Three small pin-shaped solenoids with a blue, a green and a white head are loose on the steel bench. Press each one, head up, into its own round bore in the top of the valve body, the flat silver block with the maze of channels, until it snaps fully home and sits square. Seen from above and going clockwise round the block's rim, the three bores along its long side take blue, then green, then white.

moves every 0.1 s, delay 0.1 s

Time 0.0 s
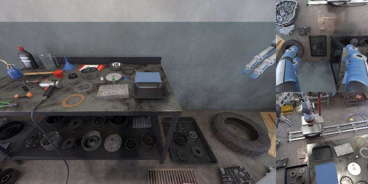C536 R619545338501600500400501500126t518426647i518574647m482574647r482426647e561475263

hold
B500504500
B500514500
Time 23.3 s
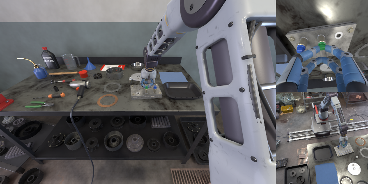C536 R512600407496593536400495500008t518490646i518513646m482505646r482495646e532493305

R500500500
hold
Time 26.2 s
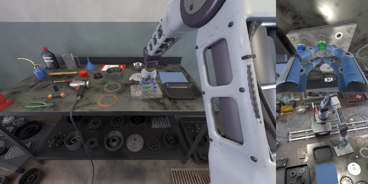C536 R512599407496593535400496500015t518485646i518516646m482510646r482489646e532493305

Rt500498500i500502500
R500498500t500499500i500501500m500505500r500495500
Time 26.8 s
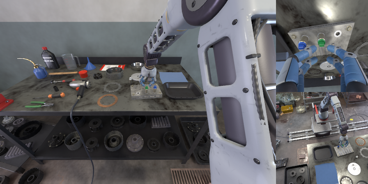C536 R511595408497593536400497500028t519478646i518522647m482522646r482478646e532492304

R477492532504500499500
R470503541504500499500
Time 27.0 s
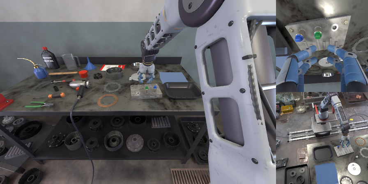C536 R508591413497592538400497499029t519478646i518522647m482522646r482478646e531492304

R467510546504500499500
R466509546504500499500
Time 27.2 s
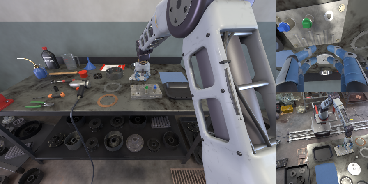C536 R501593422498591540400498500029t519478646i518522647m482522646r482478646e527497310

R466510546504500499500
R467510545504500499500
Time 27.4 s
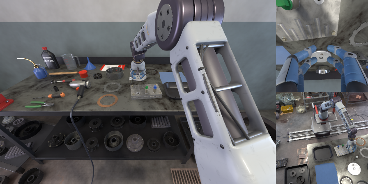C536 R494595432499590543400499499029t519478646i518522647m482522646r482478646e523505317

R471509541504500499500
R475507534504499500500
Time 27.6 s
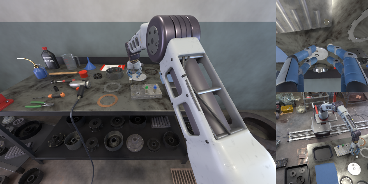C536 R487597441500589545400500500029t519478646i518522647m482522646r482478646e518515324

R482504524
R489503515502500500500
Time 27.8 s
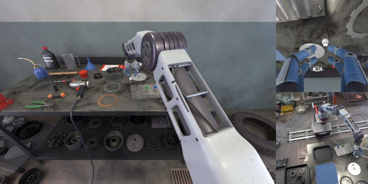C536 R482598447499588547400500499029t519478646i518522647m482522646r482478646e515524329

hold
hold
